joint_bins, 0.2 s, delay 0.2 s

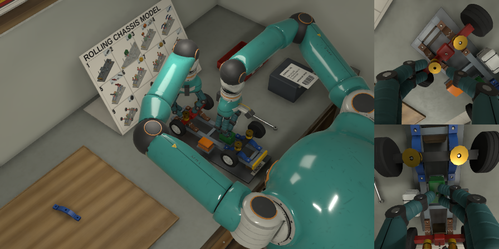R joints 118 53 -72 118 103 -90 -3, 390 -53 110, 1 0 -100, -8 100 0, 4, tips 0 -11 145, 12 10 146, -12 10 146. L joints 121 35 -74 77 -80 95 -66, 526 -13 131, 0 0 -100, -71 -70 0, 29, tips 0 24 145, 12 -23 147, -12 -23 146. Torso joints 408. Base. Camera -257 808 1315, 46 -49 -74, -73 -68 -1

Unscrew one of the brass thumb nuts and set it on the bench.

128 128 128 128 128 128 128 34 128 128 128 128 128 128 128 128 128 125 128 132 130 125 130 44 59 128 128 128 128 128 128 128 128 128 128 128 128 128
